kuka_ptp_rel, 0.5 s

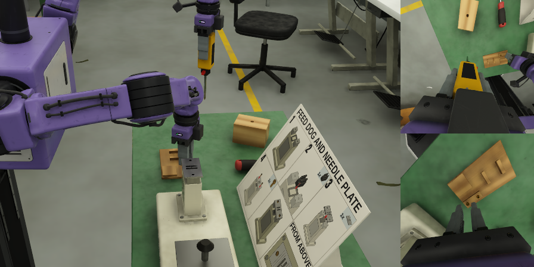R joints 101 -2 64 85 82 77 -99, 432 86 60, 0 0 -100, 36 93 0, 21. L joints 163 10 -2 100 10 -75 0, 492 309 294, 0 1 -100, -35 -94 0, 46. Torso joints 728. Base. Camera 424 -1017 812, 4 85 -52, 100 -3 2

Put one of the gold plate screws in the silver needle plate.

R: PTP_REL {A1 -1.28, A2 -0.47, A3 -0.70, A4 -1.05, A5 -0.43, A6 -0.81, A7 -0.22}
R: GRIP(18.8)
L: GRIP(36.6)
